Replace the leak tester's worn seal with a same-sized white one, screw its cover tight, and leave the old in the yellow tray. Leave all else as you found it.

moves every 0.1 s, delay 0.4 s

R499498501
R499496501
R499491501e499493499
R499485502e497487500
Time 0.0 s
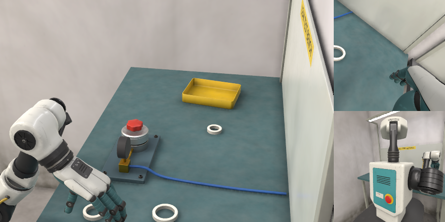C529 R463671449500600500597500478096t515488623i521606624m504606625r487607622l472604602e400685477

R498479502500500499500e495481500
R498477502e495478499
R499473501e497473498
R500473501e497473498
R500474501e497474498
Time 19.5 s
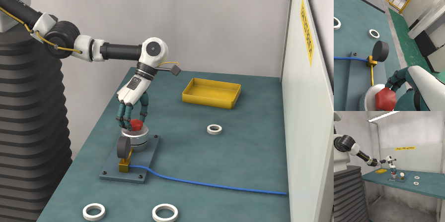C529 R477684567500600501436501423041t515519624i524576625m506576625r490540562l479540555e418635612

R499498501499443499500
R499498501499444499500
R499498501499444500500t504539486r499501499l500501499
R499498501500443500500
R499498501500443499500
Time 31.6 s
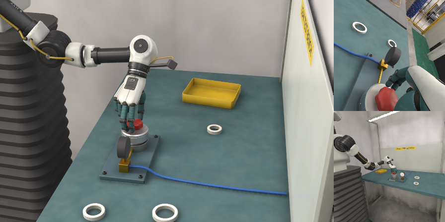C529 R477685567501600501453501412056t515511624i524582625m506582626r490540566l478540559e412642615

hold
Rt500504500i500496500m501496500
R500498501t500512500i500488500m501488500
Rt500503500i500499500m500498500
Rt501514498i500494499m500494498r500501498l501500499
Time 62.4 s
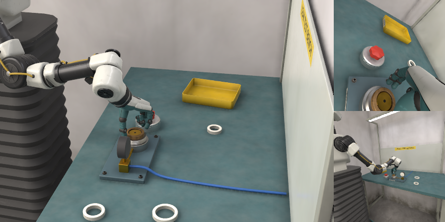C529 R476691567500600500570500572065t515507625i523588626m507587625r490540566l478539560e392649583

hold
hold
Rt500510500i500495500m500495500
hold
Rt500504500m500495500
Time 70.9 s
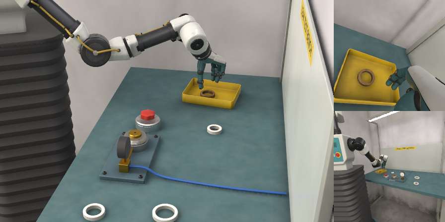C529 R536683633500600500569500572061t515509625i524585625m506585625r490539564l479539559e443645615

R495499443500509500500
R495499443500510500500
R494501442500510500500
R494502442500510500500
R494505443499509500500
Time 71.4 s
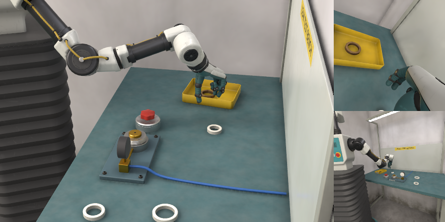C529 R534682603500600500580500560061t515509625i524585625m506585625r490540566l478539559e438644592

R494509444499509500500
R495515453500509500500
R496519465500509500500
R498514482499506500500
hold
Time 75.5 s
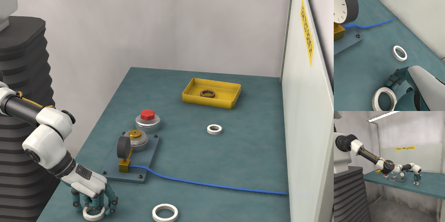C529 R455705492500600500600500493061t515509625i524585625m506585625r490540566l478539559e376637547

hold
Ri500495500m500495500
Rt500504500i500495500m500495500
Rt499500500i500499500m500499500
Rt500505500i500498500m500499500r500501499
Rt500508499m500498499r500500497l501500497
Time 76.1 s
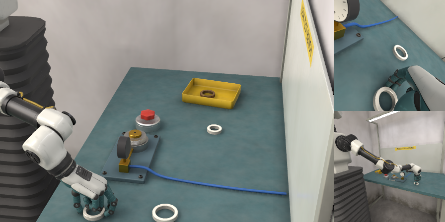C529 R455705492500600500600500493054t515512625i524580625m506581625r490540566l478539559e376637547

hold
Rt500508499i499496499m500496499r500500497
Rr500500497l500500498
Rm500495500r500500497l500500498
Rt501509500i500495500r500500497l500500498
R499495501t501511499i500494500m500494499r500500497l501501498
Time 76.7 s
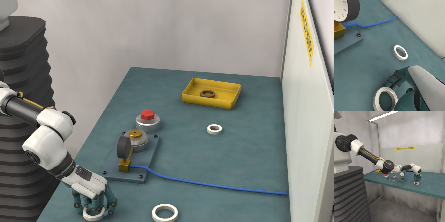C529 R455705492500600500600500493051t515513624i524579626m506580625r490540564l479539557e376637547

R499492501l501501498
R499487501r500501498l500501498
R499480502500499500500
R499465504500495500500
R501452508500491500500r499501499l500501499
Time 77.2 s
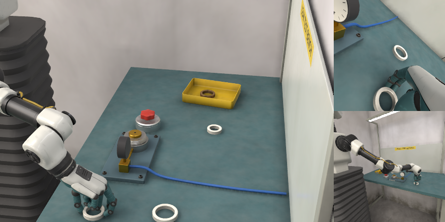C529 R455705492500600500600500493050t515513624i524578625m506579625r490540559l479540554e376637547

R503446515500488500500
R506447524500488500500
R509454534501488500500r500501499
R511461543501487500500
R513471550501487500500
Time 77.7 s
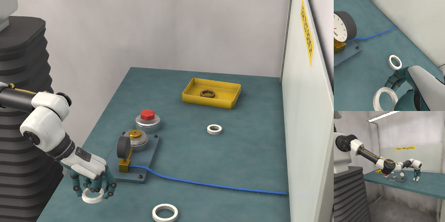C529 R455689494500600500600500502050t515513624i524578625m506579625r490541557l478541552e370635543

R515479553500488500500
R516487556500488500500
R516492556501488500500
R516497557501488500500
R516500556500488500500
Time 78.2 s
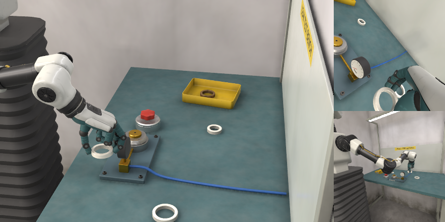C529 R460670513500600500597500524050t515513624i524578625m506579625r490542556l478542551e366633540

R516503557500488500500
R515506556500488500500
R514513554500488500500
R513519550500488500500
R510527538500488500500
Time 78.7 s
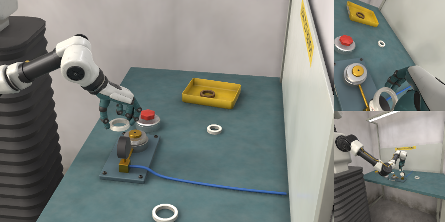C529 R469668542500600500590500544050t515513624i524578625m506579625r490542556l478542551e375643552

R506530525500488500500
R502521512
R500507504500497500500
hold
hold
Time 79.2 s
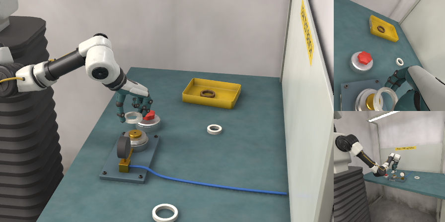C529 R476679566500600500578500562050t515513624i524578625m506579625r490542556l478542551e386651572

hold
hold
R500498502
hold
R500498501
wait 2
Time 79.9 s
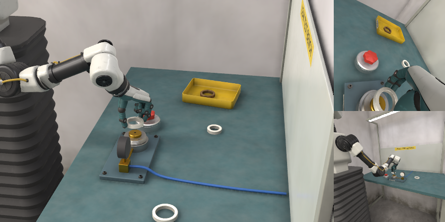C529 R476683567500600500575500566050t515513624i524578625m506579625r490542556l478542551e387652575

hold
B499497503
B495490510
B491481520
B488474526
B488474526
B490479521
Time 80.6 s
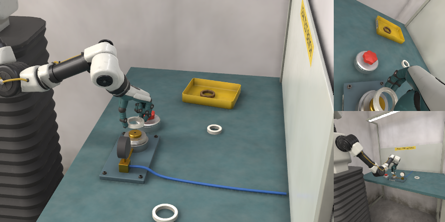C529 R477683568500600500575500566050t515513624i524578625m506579625r490542556l478542551e387652575

hold
hold
hold
hold
hold
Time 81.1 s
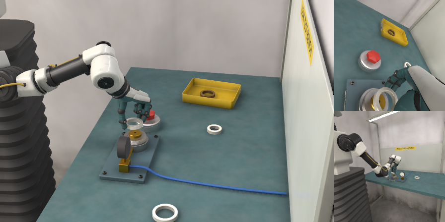C529 R475683565500600500570500572050t515513624i524578625m506579625r490542556l478542551e387652567

hold
hold
R499498501
hold
hold
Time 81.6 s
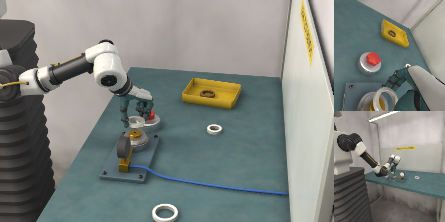C529 R477683568500600500569500572050t515513624i524578625m506579625r490542556l478542551e387652567

hold
R499500501
R500503500
R500510501
R500515502
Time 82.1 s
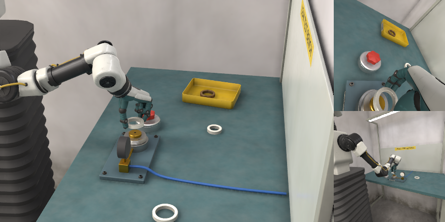C529 R476683567500600500569500572050t515513624i524578625m506579625r490542556l478542551e387652567

R499512502
R499504501
hold
hold
hold
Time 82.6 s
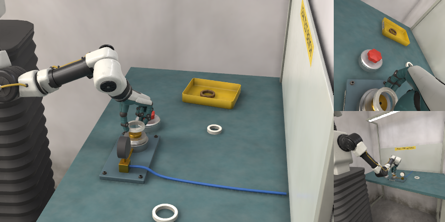C529 R477687567500600500569500572050t515513624i524578625m506579625r490542556l478542551e387652568

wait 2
R498499500
R498501500
R498502500
R499503501
R499503502
R499503502
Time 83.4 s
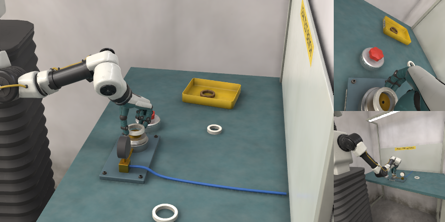C529 R476689567500600500569500572050t515513624i524578625m506579625r490542556l478542551e386653568

R499503501
R499503501
R499503501t501511499i498494499r500501499
R499503501
R499498501
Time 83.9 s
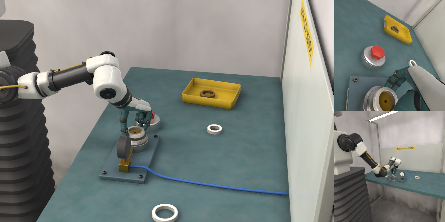C529 R476691567500600500569500572050t515513624i524578625m506579625r490542556l478542551e386653568

hold
hold
hold
hold
hold
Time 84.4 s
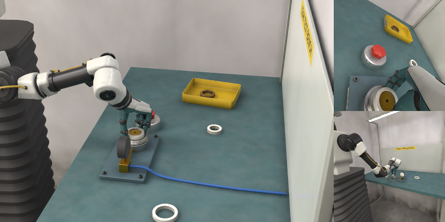C529 R476692567500600500569500572050t516513624i523578625m506579625r490543556l478542551e386653569

Rt499511499i500495499
R499498500500499500500t500505500i500498500m500498500
R499498500500498500500t500499500i500501500m500501500
R499498500500497500500t500498500i500502500m500502500
R499498501500497500500t500496500i499504500m500504500
R499498501500497500500t500493500i500508500m500508500r500499502l500499501
R499497501500497500500t500495500m500508500r500499504l501497503
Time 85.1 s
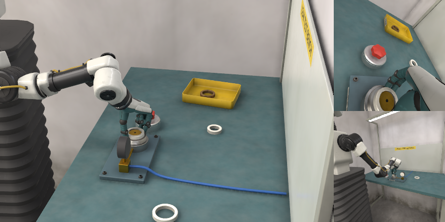C529 R476692567500600500569500572050t516513624i524578625m506579625r490543556l478542551e386653568

R499488501t499497500m500504500r500497505l500498505
R499478503r500499506l500499503
R502476513500497500500l500500502
R504481525500493500500r500500504l501500502
R507488535500488500500
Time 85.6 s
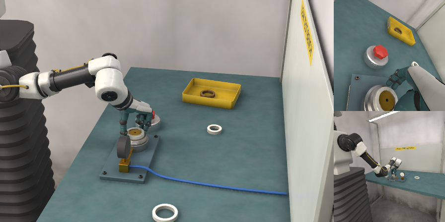C529 R476692567500600500565500576065t516507625i523586625m506587625r490542558l478540552e387652568

R509492540500485500500r500500502
R509495541500483500500l500500502
R508497541500483500500r500500501
R508499540500483500500l500500502
R508501540500483500500
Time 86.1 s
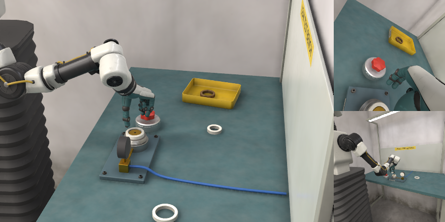C529 R478683575500600500557500582067t515506625i523587625m506588625r490540565l479539557e392651573

R507505533500483499500
R505508526500484499500
R502505515500490500500
R500501506
hold
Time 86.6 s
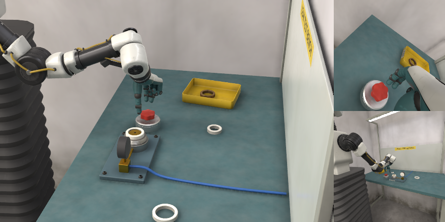C529 R483683596499600500530500595067t515506625i523587625m506588625r490540566l479539559e403646588

hold
R499498501
hold
R500502501t500503500i500498500m500498500
R500508500t501516499i500492500m500492499r500500498l500500498
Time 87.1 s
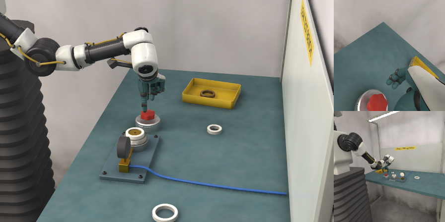C529 R484686602500600500515500599067t515506625i523588625m506588625r490540566l479539560e407642592

R500514500t500505500i500497500m500497500r499500500l501500500
R499517500t501519498i499489500m500489499r500500498l500500498
R499515501t499494500i500502500m500502501r500500501l500500501
R499511501
R499508502t499488501
